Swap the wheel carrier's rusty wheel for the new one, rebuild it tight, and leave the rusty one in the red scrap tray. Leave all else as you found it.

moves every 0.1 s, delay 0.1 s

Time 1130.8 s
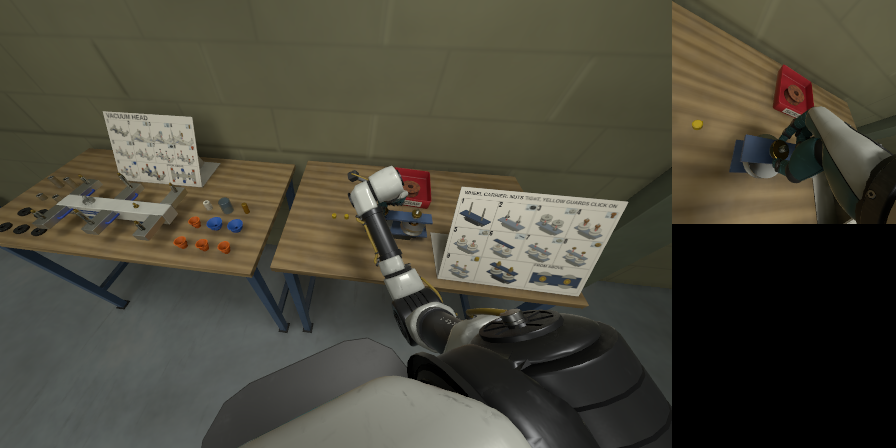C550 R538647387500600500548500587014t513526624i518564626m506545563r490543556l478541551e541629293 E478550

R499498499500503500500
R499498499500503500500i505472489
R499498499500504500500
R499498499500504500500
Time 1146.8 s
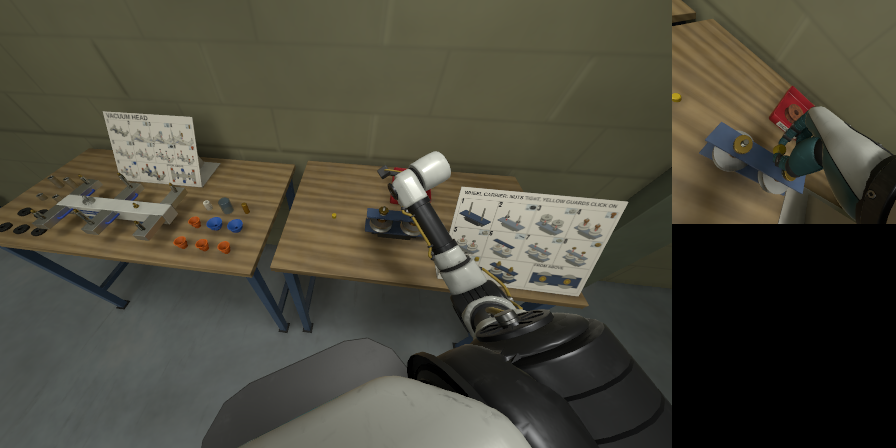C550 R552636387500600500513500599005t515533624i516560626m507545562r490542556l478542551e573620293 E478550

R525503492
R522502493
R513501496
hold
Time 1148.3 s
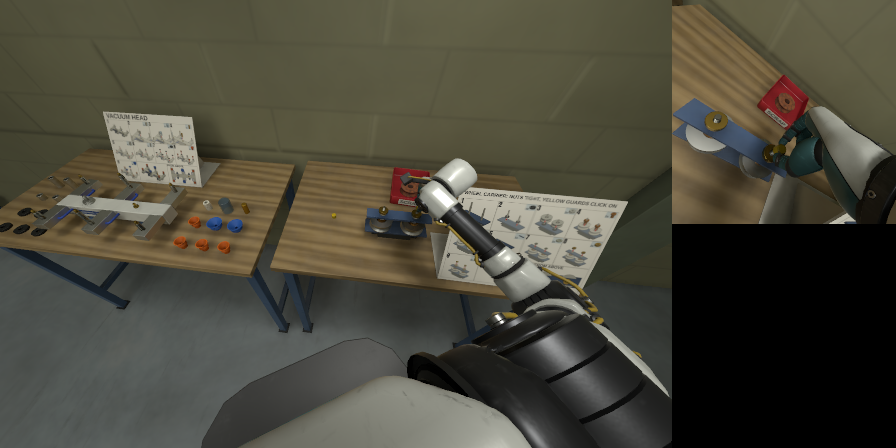C550 R564638383500600500513500599005t515533624i516560626m507545562r490542556l478542551e593608286 E478550

hold
R499499499t501513496i502487496m500500501r500501500
R499500500t502515495i503485495
R499500500t502516494i503484494
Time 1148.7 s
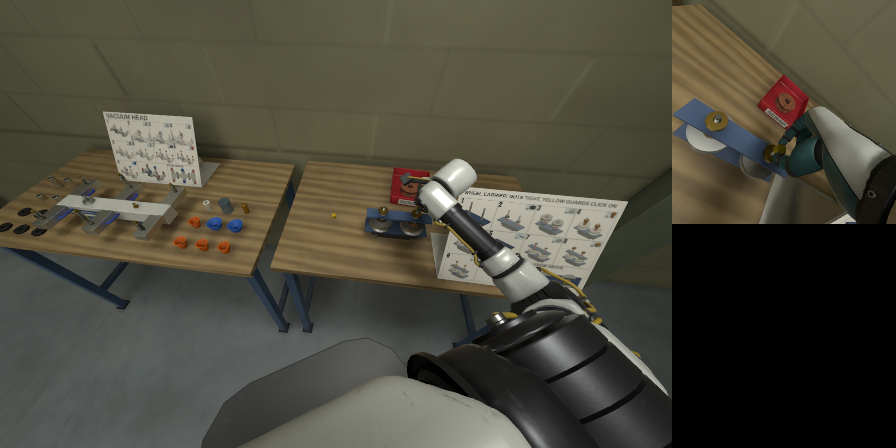C550 R564638383500600500513500599004t515533624i516560626m507545563r490543556l478542551e592608286 E478550

R500501500t502516495
Ri502483494
R500500500
R499500500
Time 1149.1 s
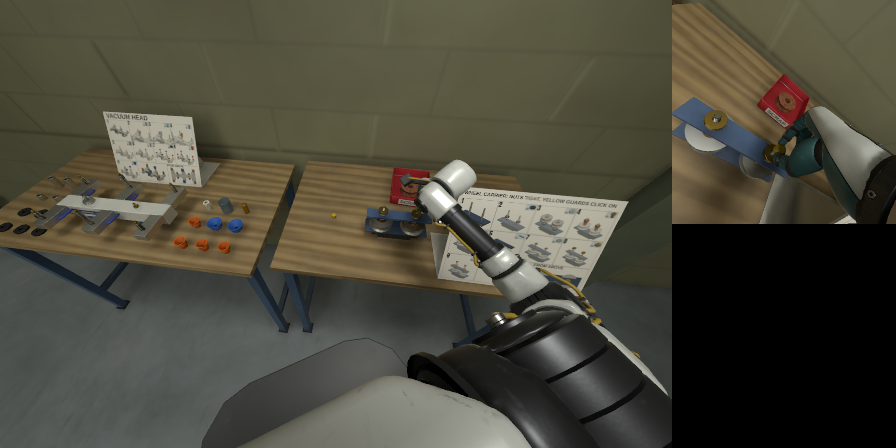C550 R564639384500600500513500599004t516534624i516560625m507545563r490543556l478542551e592609286 E478550

R499500499
R498500499
hold
R499500500
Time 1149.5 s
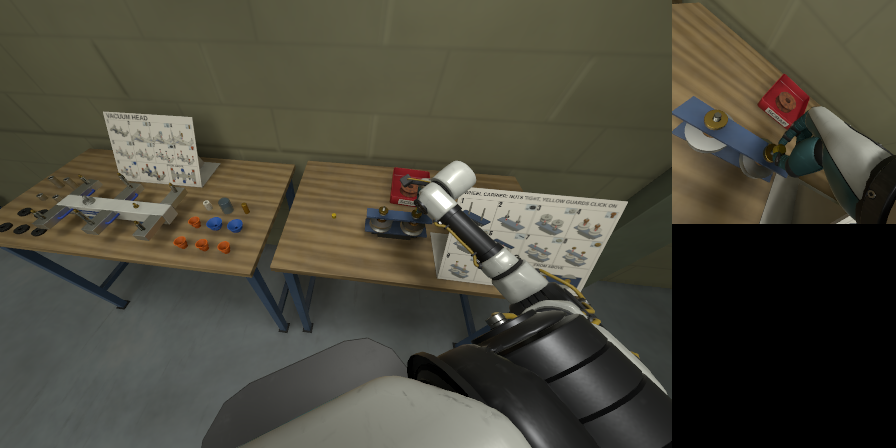C550 R564640384500600500513500599004t516534624i516560625m507545563r490543556l478542551e592609286 E478550

R499500500
R499500500
R499500500
R499501500
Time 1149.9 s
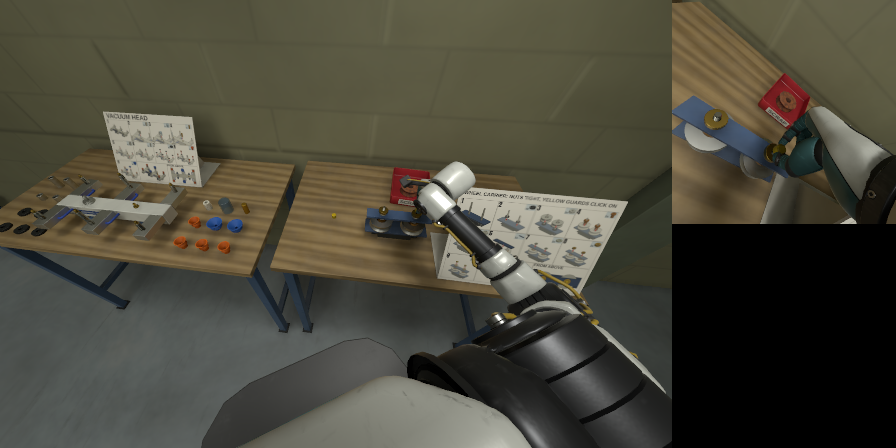C550 R564640384500600500513500599004t516533624i516560625m507545563r490543556l478542551e592609286 E478550

hold
R499501499
hold
R499501500
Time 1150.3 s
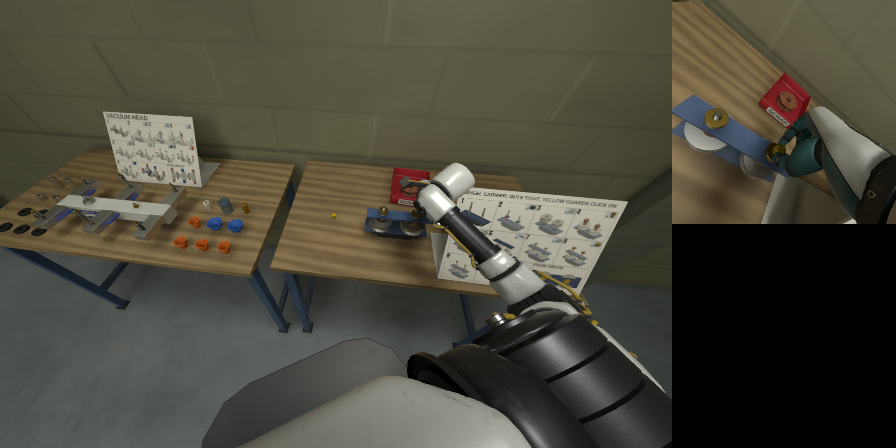C550 R564641384500600500513500599004t516533624i516559625m507545563r490543556l478542551e591610286 E478550

hold
R499500500
R499501499
R499502500
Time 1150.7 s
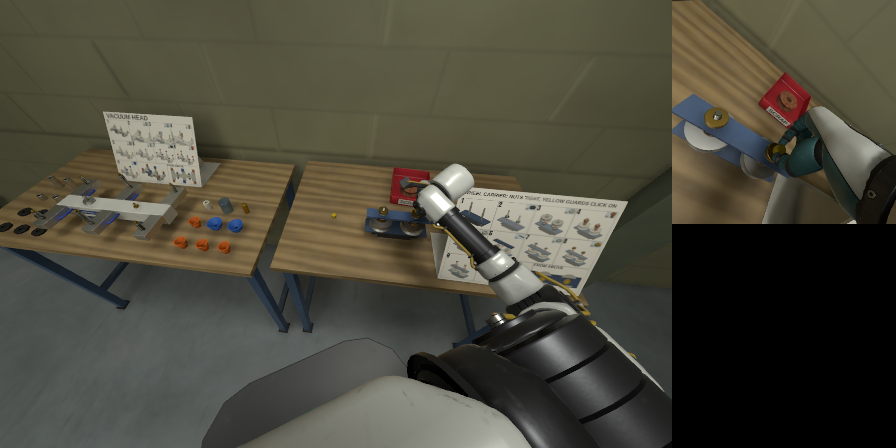C550 R564641384500600501513500599004t516533624i516559625m507545563r490543556l478542551e591610286 E478550

R499502500
R499502500
hold
R499503500
hold
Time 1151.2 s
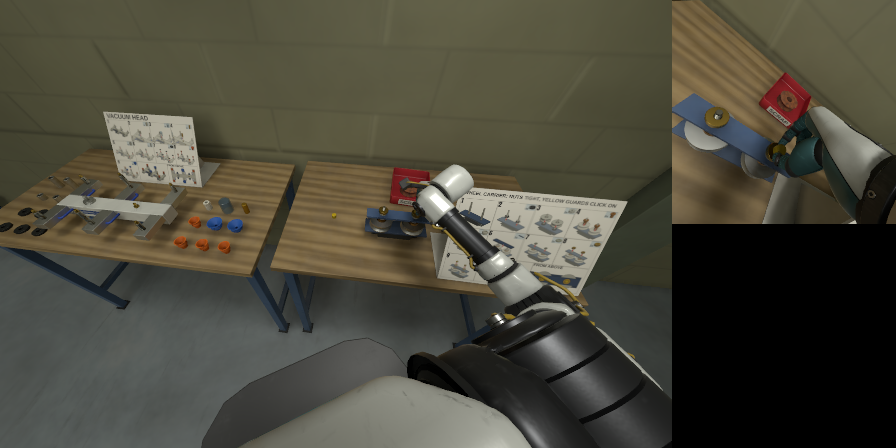C550 R564642384500600501513499599004t516533624i516559625m507545563r490543556l478542551e591611286 E478550

R498504500t500516495m500500499
hold
R499503500
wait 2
Rt501515495i502486495
R499502500t501514496i502488496
R499501500t501513496
Rt501512496i502489496
R499501499
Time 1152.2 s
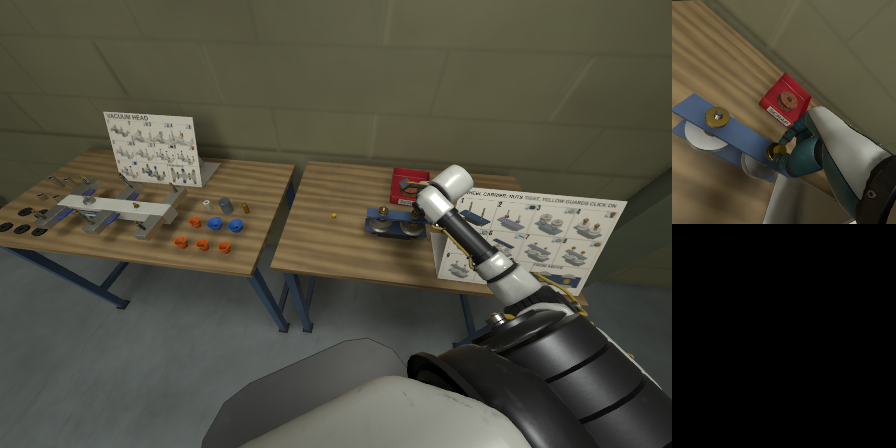C550 R564642384500600501513499599004t515533624i516559625m507545562r490543556l478542551e591611286 E478550

R499500499i502490497
Rt500511497
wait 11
R499500500
R499499500
hold
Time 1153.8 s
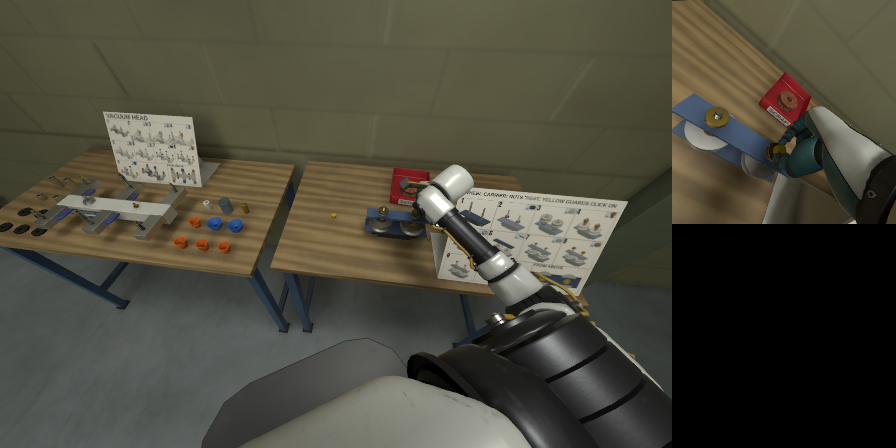C550 R564642384500600501513499599004t515533624i516559626m507545562r490543556l478542551e591611286 E478550

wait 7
R499499499
hold
hold
Rt501511497
hold
hold
R499498500
hold
R499497500
hold
R499497500
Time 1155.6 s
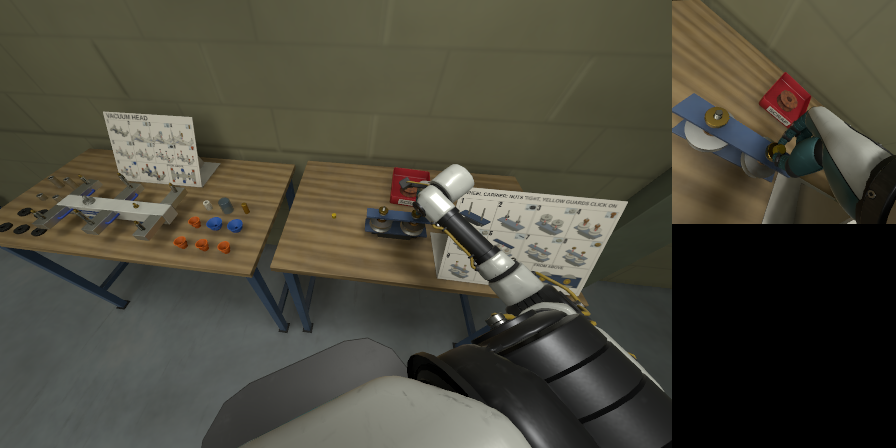C550 R564642384500600500513500599004t516533624i516560626m507545562r490543556l478542551e591610285 E478550

R499496500
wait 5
R498497499t500506499i500495499
R498498499t500501500i500501500
Rt500498500i500502500
Rt500496500i500504500
Rt500490499i500510499m500500502r500499502l500499501
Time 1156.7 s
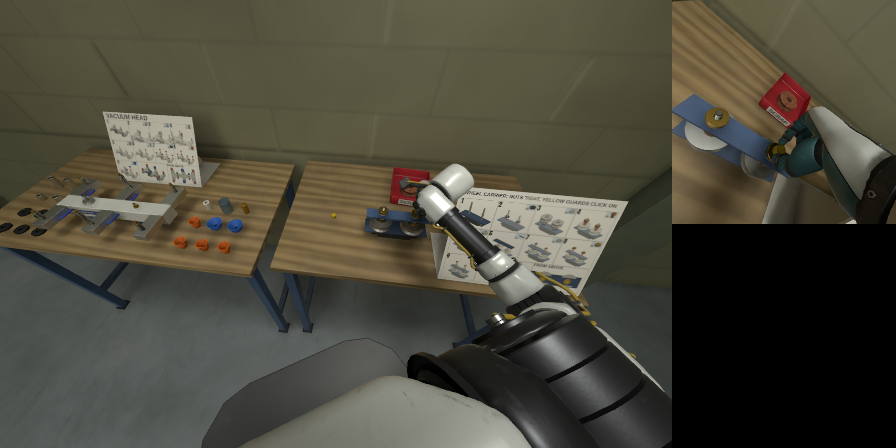C550 R564641383500600501513499599007t516531625i516561626m507545562r490543556l478542551e591610285 E478550

Rt500492499m500499507r500500504l501497503
Rt499496500i499506500m499500507r500499503l500499504
Ri499501500m499500506r500498506l500499503
Rm500500505l501499505
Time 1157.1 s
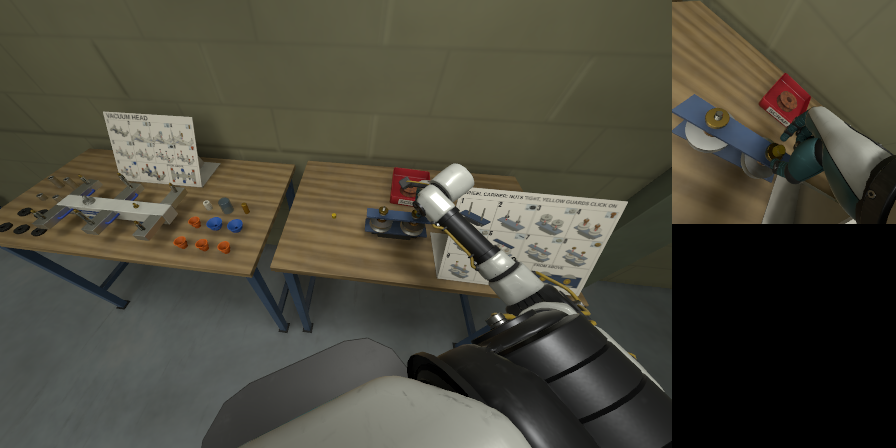C550 R564641384500600500513500599019t515523624i516571625m507544568r490542559l478540553e591610286 E478550

R499496499m500499504r500501503
R499490499m500500503r500500502l501500504
R499485499r500500502l500500502
R499484499
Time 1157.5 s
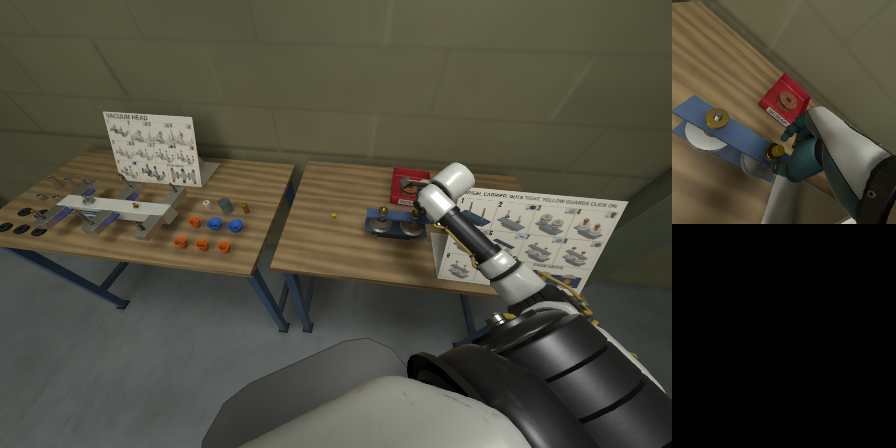C550 R564640383500600500513500599019t515523625i515570625m506543573r490541564l479539558e592609286 E478550

R494486502r500499501
R485490505499500500500
R475494509
R470495511
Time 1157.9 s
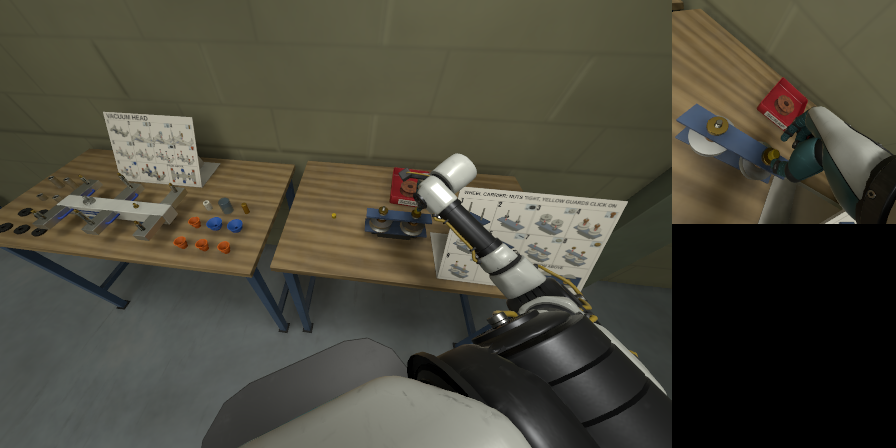C550 R561635384500600500513500599019t515523625i515570625m506544574r490540566l479539560e589610289 E478550

R469495511
R468496511
R468499510500499499500
R466501511
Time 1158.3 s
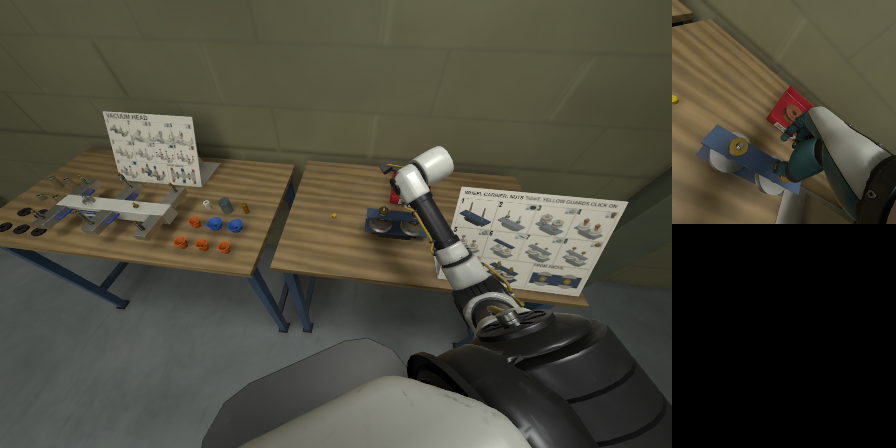C550 R551633388500600499513501599019t515523625i515570625m506544574r490540566l479539560e569620296 E478550

R464503511
R462505511
R461508511
R461511511501499500500
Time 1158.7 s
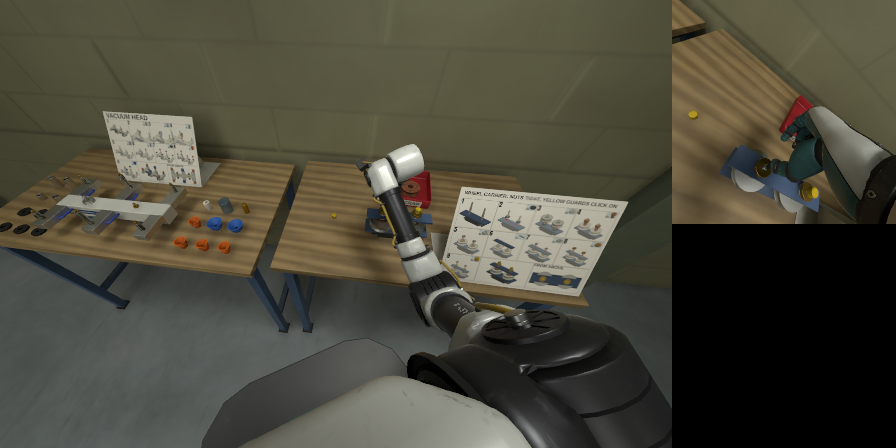C550 R535635394500600499512501599019t515523625i515570625m506544574r490540566l479539560e548624301 E478550

R462514511
R464515510
R464517510
R465518509500499500500
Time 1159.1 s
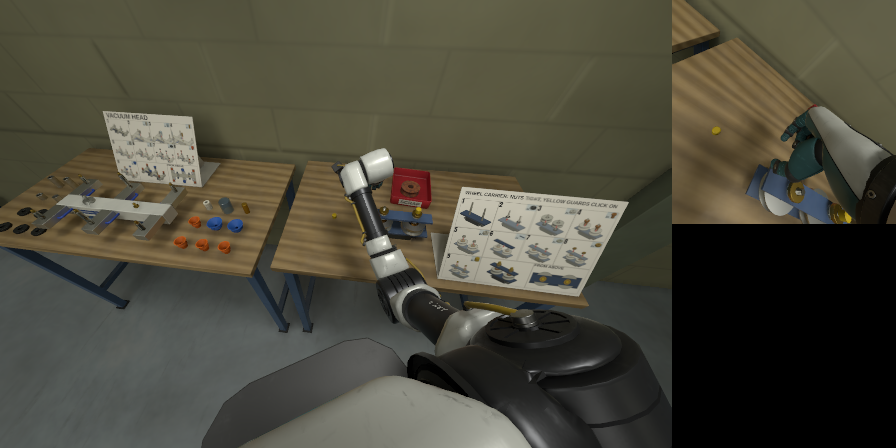C550 R520641399500600500511500599019t515523625i515570625m506544574r490540566l479539560e531623302 E478550

R467520509
R471523508
R475525507
R478525506
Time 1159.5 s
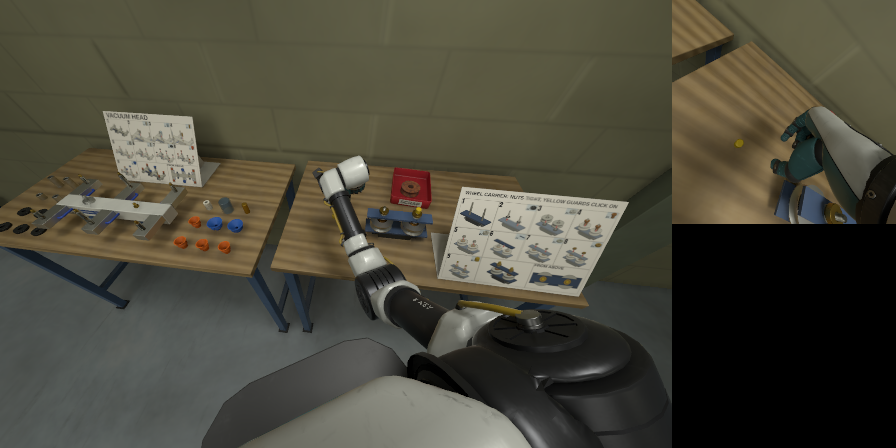C550 R507651403500600499510501599019t515523625i515570625m506544574r490540566l479539560e520621303 E478550

R481525504
R485526503
R488525503
R490524502
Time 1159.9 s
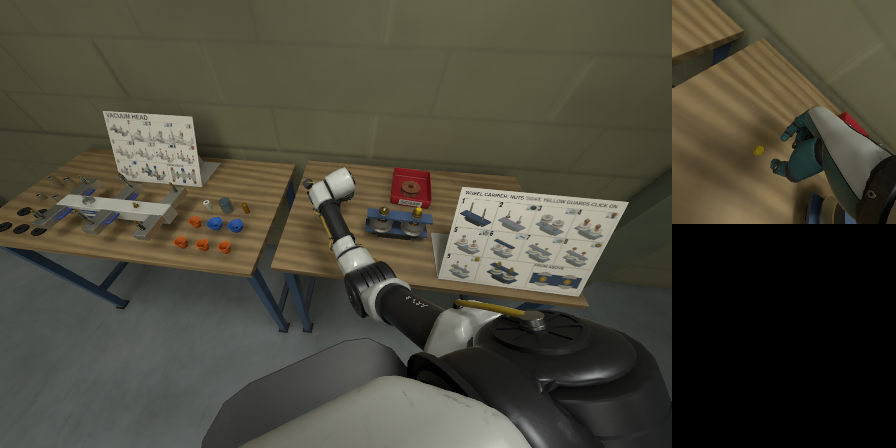C550 R499661405500600499510501599019t515523625i515570625m506544574r490540566l479539560e515619304 E478550

R493518500
R496508499
hold
hold
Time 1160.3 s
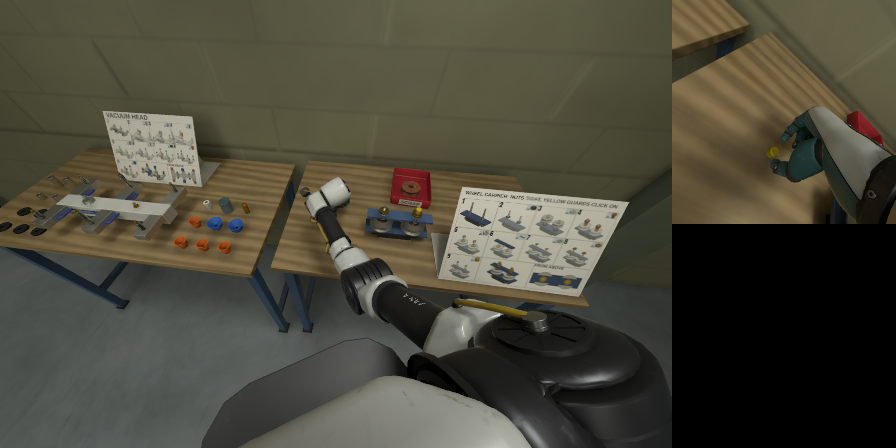C550 R496670406500600499510501599019t515523625i515570625m506544574r490540566l479539560e514618304 E478550

hold
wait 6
R500497499
hold
R500498498
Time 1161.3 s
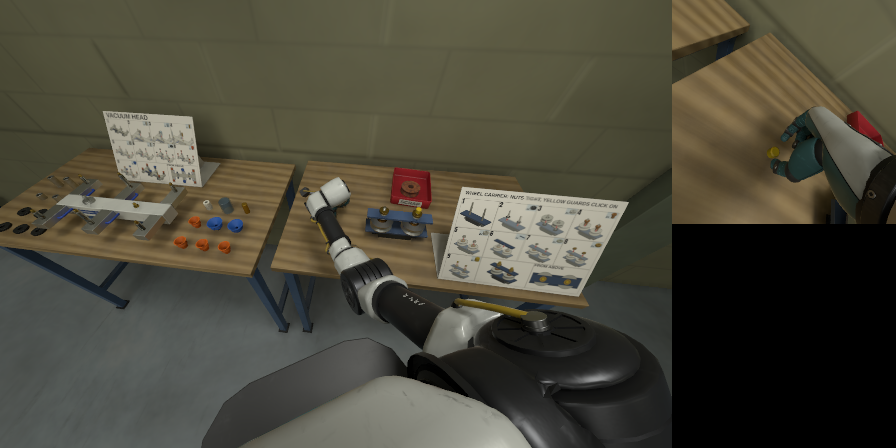C550 R496670406500600499510501599019t515523625i515570625m506544574r490540566l479539560e514618304 E478550

hold
hold
R499501499
R499503499
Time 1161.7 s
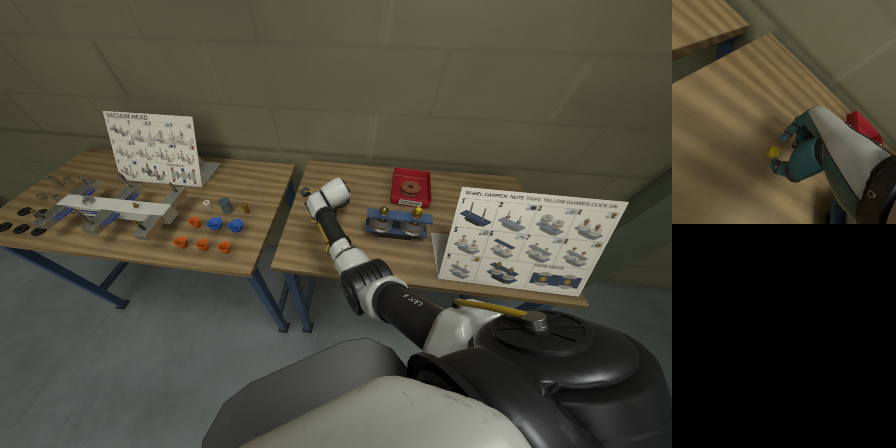C550 R496670406500600500510500599019t515523625i515570625m506544574r490540566l479539560e514618304 E478550

R499504499
R499504499
R498504498
R498503498
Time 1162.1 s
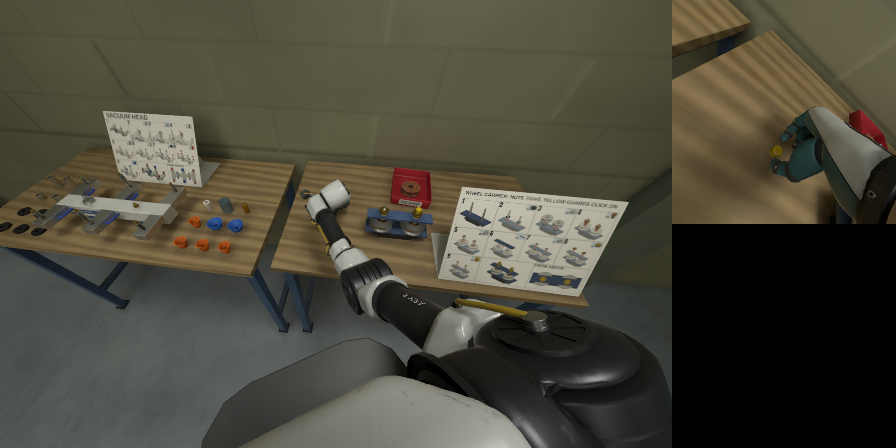C550 R496672406500600499510501599019t515523625i515570625m506544574r490540566l479539560e514618304 E478550

hold
hold
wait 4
R499499498
hold
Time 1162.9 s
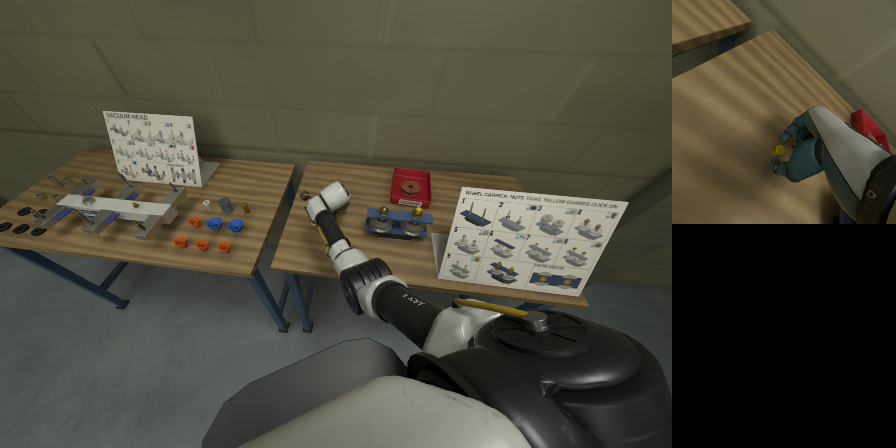C550 R495673406500600499510501599019t515523625i515570625m506544574r490540566l479539560e513618304 E478550

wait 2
Rt500506499i500496500
hold
Rt500506500i500496500
Ri500496500
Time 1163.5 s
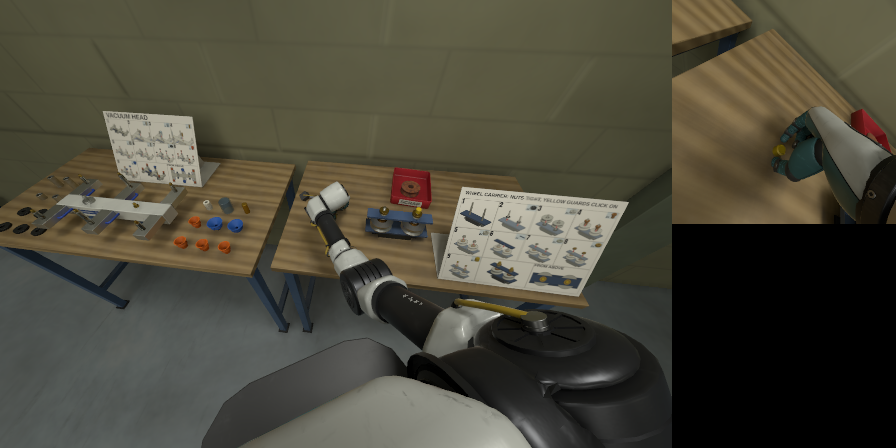C550 R495674406500600499510501599013t515527624i515568625m506544574r490540566l479539560e513618304 E478550

Rt500503500i500496500
Rt500504500i500495500
Rt500505500i500495500
Ri500495500
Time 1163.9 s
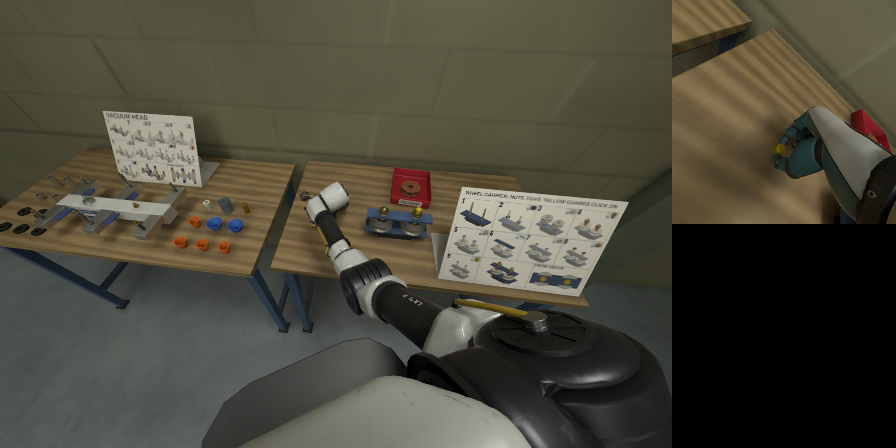C550 R495674406500600499510501599008t515531624i515564625m506544574r490540566l479539560e513618304 E478550

Rt500502499i500497499
Rt501506498i501494498m500500498r500501498l500500498
Rt501508497i501492497m500500497r500500497l501500497
Rm500500497r500500497
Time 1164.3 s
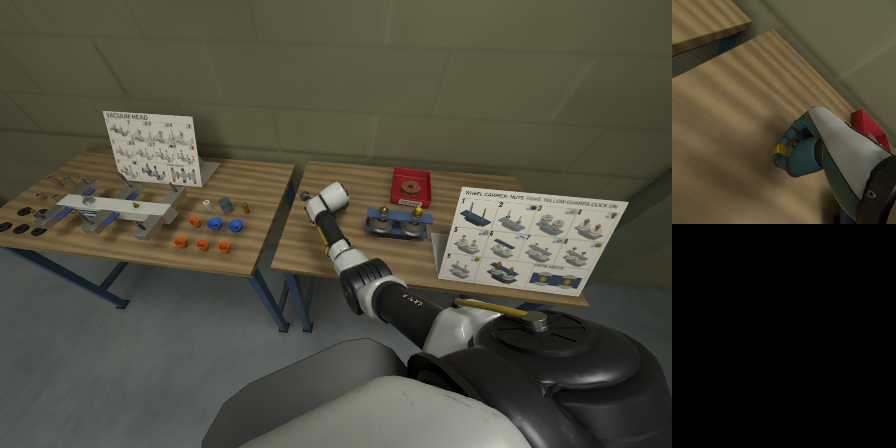C550 R495674406500600499510501599005t515533624i515561625m506544573r490540565l479539559e513618304 E478550

Rt500509498i501492498m500500497r500500497l501501497
Rm500500497r500500497
Rm500500497r500500497l500500498
Rm500500497r500500497l500500498
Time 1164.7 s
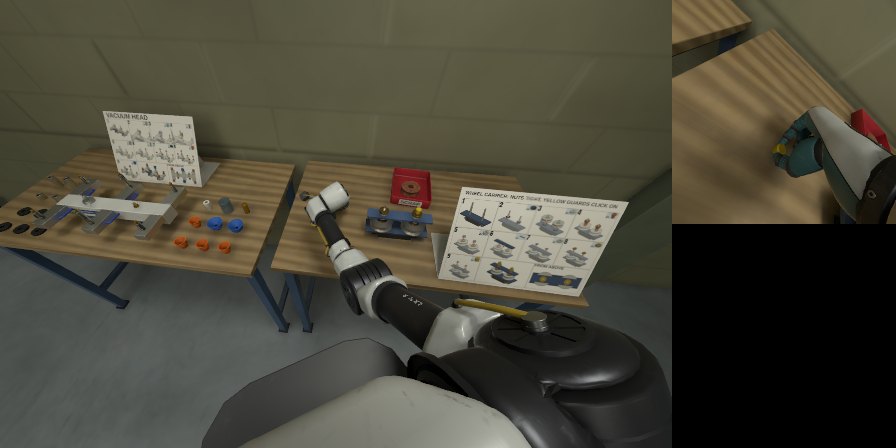C550 R495674406500600499510501599004t515534624i515561625m506544570r490540561l479540555e513618304 E478550

hold
Rm500500497r500501497l500501498
hold
Rt501508497m500500497l500501498
hold
